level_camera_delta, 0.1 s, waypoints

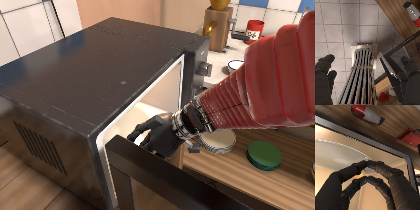R -60 422 346, -70 70 16, -7 14 -99, 0, tips 18 -7 146, 18 5 147, -18 6 147, -18 -6 147. L 148 263 -70, 0 100 0, -26 0 96, 126, tips 18 74 147, 18 -74 147, -18 -74 147, -18 74 147. Camera 477, 0 63 78, 100 1 0

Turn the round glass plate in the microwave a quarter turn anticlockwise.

R469511506t500529481i500459468m500458467r500542467 L500499500
